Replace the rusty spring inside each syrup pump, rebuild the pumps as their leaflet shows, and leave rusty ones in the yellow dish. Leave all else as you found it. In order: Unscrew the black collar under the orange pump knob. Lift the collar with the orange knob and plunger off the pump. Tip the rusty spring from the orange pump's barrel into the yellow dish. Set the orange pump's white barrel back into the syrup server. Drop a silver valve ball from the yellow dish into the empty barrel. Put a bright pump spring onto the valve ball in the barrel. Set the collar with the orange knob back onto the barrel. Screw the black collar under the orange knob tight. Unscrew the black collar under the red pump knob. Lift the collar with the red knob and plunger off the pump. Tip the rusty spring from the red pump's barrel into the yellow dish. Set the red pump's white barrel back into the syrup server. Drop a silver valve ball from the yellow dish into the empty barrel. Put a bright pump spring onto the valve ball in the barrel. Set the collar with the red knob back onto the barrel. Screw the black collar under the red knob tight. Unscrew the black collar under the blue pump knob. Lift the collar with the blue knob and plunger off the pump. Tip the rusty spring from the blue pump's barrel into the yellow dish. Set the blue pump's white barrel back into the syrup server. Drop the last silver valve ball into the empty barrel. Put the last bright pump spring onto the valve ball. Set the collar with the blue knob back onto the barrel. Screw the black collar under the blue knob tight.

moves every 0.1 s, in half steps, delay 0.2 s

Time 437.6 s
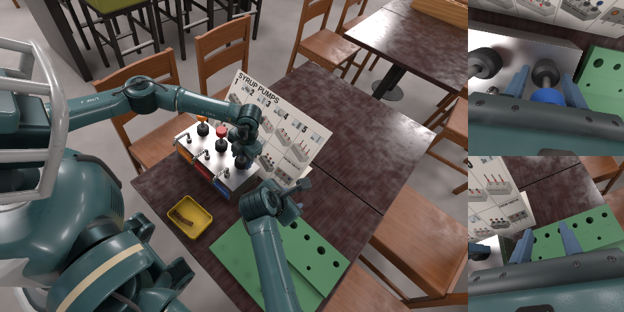C554 R552653327558570541558500418044e529619229 L520679373500600499551499414055e446621385

L500500500500530500500
L500500500500512500500
hold
hold
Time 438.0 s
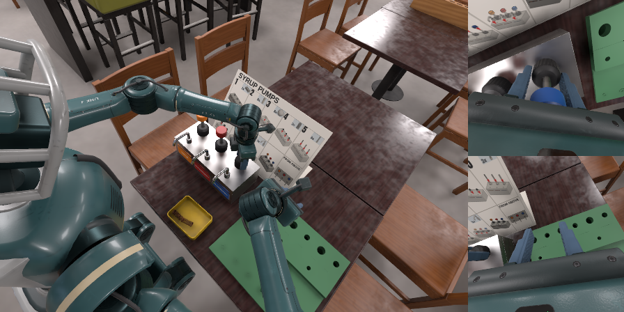C554 R552653327558570541558500418044e529619229 L520679373500600499515499401044e446621385

hold
hold
L500500500500458500500
L499500502500416500500
L500500500500396500500
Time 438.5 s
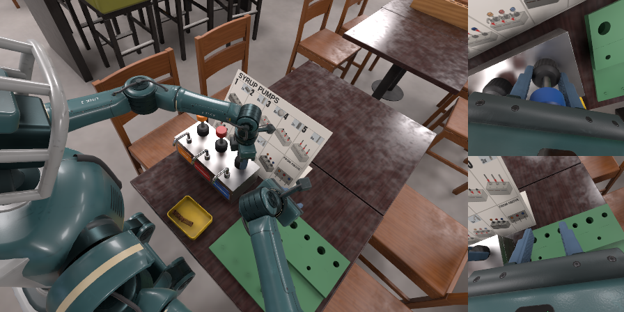C554 R552653327558570541558500418044e529619229 L520679373500600499526499403044e446621385

L500500500500392500500
L500500500500390500500
L500500500500388500500
L500500500500388500500
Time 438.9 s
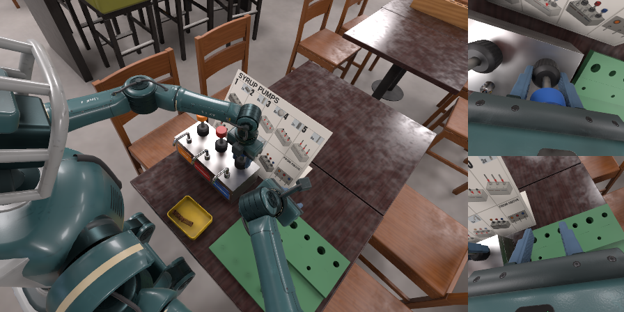C554 R552653327558570541558500418044e529619229 L520679372501600499587499450044e446621386

L500500500500388500500
L500500500500388500500
L500500500500388500500
L500500500500388500500
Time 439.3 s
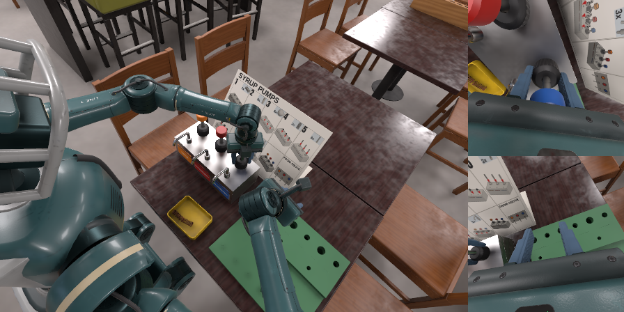C554 R552653327558570541558500418044e529619229 L519679372501600500595499530044e446621386

L500500500500388500500
L502500501500388500500
L502500501500388500500
L501500503500388500500
